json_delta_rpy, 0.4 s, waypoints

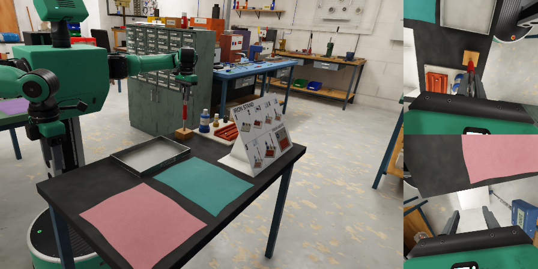R 577 -296 1029, 0 -1 -100, 100 -2 0, 56. L 404 421 1041, 0 1 -100, -100 0 0, 13. Base. Camera 1272 -530 1404, -57 72 -40, 77 64 6

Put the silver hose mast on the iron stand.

{"right": {"position": {"x": 0.1, "y": -0.1, "z": -0.1}, "rotation": {"roll": 0.1, "pitch": 0.0, "yaw": 0.0}}, "left": {"position": {"x": 0.9, "y": 0.6, "z": 24.4}, "rotation": {"roll": -0.2, "pitch": -0.1, "yaw": 0.0}, "grip": 0.00}, "base": {"forward": -0.1, "left": -0.2, "turn_left": 0.0}}
